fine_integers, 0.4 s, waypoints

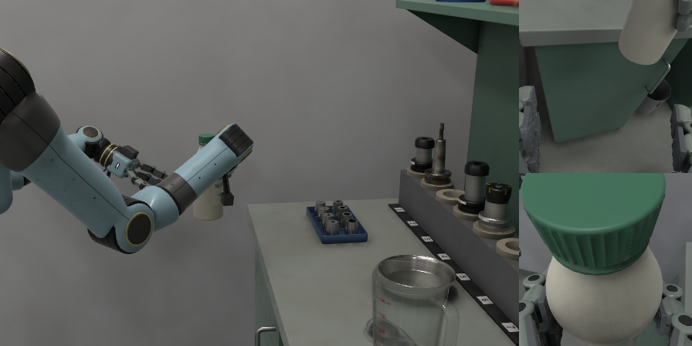R 643 -70 131, 40 72 -57, 87 -49 -1, 69. L 628 67 80, 33 -82 -47, -88 -45 15, 104. Camera -439 -1082 599, 75 59 -29, 62 -79 0
64328,-6968,13132,-20939,-12247,-10904,6936,62813,6713,8004,19702,-10921,10471,10399

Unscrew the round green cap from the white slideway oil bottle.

64619,-1798,13355,-19168,-13977,-10207,5958,61954,4410,7729,17027,-11770,12522,10400
